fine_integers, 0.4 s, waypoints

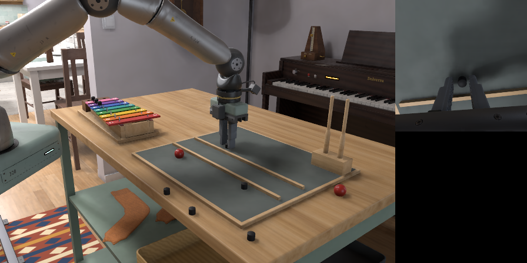R 610 273 827, 0 0 -100, 76 -65 -1, 24. Base. Camera 776 -671 1186, -24 91 -32, 97 26 0
61047,27296,82683,-28514,-13052,21,2421,0,0,0

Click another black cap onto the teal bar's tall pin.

61050,27162,82231,-28524,-13052,-52,21,3,-1,-1
